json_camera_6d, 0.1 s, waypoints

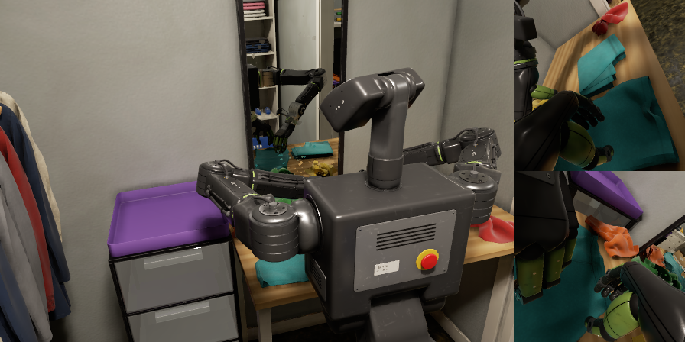R 294 157 1371, 1 91 41, -94 -13 32, 39, tips 15 20 125, 21 74 126, 4 74 125, -12 75 121, -28 77 109. L 273 208 1242, 6 92 40, -81 27 -51, 39, tips 14 -20 125, 21 -74 125, 4 -74 125, -12 -75 122, -27 -76 110. Base. Camera 1580, -6 -92 -40
{"right": {"position": [0.294, 0.157, 1.371], "rotation": [-0.346, 0.384, -0.856, -0.938, -0.132, 0.320], "gripper": 0.039, "thumb": [0.015, 0.020, 0.125], "index": [0.021, 0.074, 0.126], "middle": [0.004, 0.074, 0.125], "ring": [-0.012, 0.075, 0.121], "little": [-0.028, 0.077, 0.109]}, "left": {"position": [0.273, 0.208, 1.242], "rotation": [0.578, 0.294, -0.762, -0.814, 0.273, -0.513], "gripper": 0.039, "thumb": [0.014, -0.020, 0.125], "index": [0.021, -0.074, 0.125], "middle": [0.004, -0.074, 0.125], "ring": [-0.012, -0.075, 0.122], "little": [-0.027, -0.076, 0.110]}, "base": [0.000, 0.000, 0.000]}

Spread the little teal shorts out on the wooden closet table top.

{"right": {"position": [0.289, 0.147, 1.402], "rotation": [-0.228, 0.396, -0.890, -0.974, -0.102, 0.204], "gripper": 0.039, "thumb": [0.015, 0.020, 0.124], "index": [0.021, 0.074, 0.126], "middle": [0.004, 0.074, 0.125], "ring": [-0.012, 0.075, 0.121], "little": [-0.028, 0.077, 0.109]}, "left": {"position": [0.335, 0.215, 1.233], "rotation": [0.493, 0.319, -0.809, -0.868, 0.238, -0.435], "gripper": 0.039, "thumb": [0.015, -0.020, 0.125], "index": [0.021, -0.073, 0.125], "middle": [0.004, -0.073, 0.125], "ring": [-0.012, -0.074, 0.122], "little": [-0.027, -0.076, 0.110]}, "base": [0.000, 0.000, 0.000]}
